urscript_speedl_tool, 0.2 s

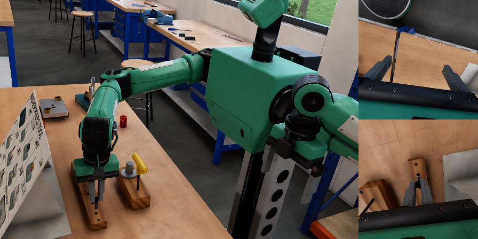R -162 625 754, 0 100 1, -90 0 -43, 11. L 286 421 616, 0 100 0, 51 0 -86, 110. Base. Camera 1592, 5 43 90, 99 -11 0

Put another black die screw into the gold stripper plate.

speedl(in_tool([-0.026, -0.008, -0.056, -0.01, 0.03, -0.04]), a=5) # right
rq_move(255) # right
speedl(in_tool([0.000, 0.000, 0.000, 0.00, 0.00, 0.00]), a=5) # left
rq_move(0) # left
set_base([0.000, 0.000, 0.00])
